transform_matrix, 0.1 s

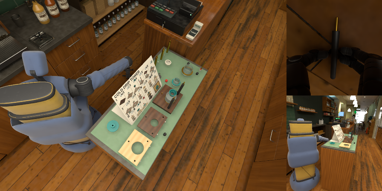R 722 -688 3, 1 0 -100, -99 13 -1, 32, tips 0 -28 159, 15 27 161, -15 26 160. Base. Camera -626 -487 1910, 45 -17 -88, -21 -97 8
matrix: -0.129 -0.992 0.008 0.722 -0.992 0.129 -0.004 -0.688 0.003 -0.008 -1.000 0.003; gripper: 0.032; thumb: 0.000 -0.028 0.159; index: 0.015 0.027 0.161; middle: -0.015 0.026 0.160
base: 0.000 0.000 0.000

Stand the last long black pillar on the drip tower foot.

matrix: -0.128 -0.992 0.010 0.722 -0.992 0.128 -0.005 -0.687 0.004 -0.010 -1.000 0.001
